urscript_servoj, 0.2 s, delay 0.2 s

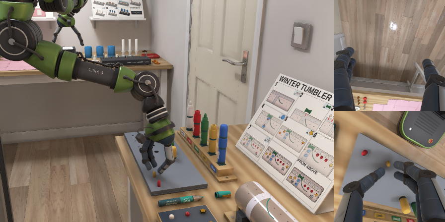R joints 15 -12 86 -30 -53 -121, 376 -330 33, -6 10 -99, -50 86 11, 16, tips 0 -17 146, 12 16 147, -12 16 146. L joints 65 32 64 -38 -110 -74, 253 741 238, 0 0 -100, -100 0 0, 126, tips 0 75 145, 12 -74 147, -12 -74 147. Torso joints 841. Base. Camera 72 -1178 519, 34 88 -33, 93 -36 2
servoj([0.2543, -0.2020, 1.4964, -0.5160, -0.9261, -2.1103]) # right
rq_move(223) # right
set_thumb([0.000, -0.017, 0.146]) # right
set_index([0.012, 0.016, 0.147]) # right
set_middle([-0.012, 0.016, 0.146]) # right
servoj([1.1332, 0.5521, 1.1123, -0.6690, -1.9218, -1.2875]) # left
rq_move(0) # left
set_thumb([0.000, 0.075, 0.145]) # left
set_index([0.012, -0.074, 0.147]) # left
set_middle([-0.012, -0.074, 0.147]) # left
set_torso([0.841])
set_base([0.000, 0.000, 0.0000])

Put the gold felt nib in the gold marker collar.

servoj([0.2538, -0.1981, 1.4806, -0.5229, -0.9150, -2.1007]) # right
rq_move(224) # right
set_thumb([0.000, -0.016, 0.145]) # right
set_base([0.000, 0.000, -0.0001])
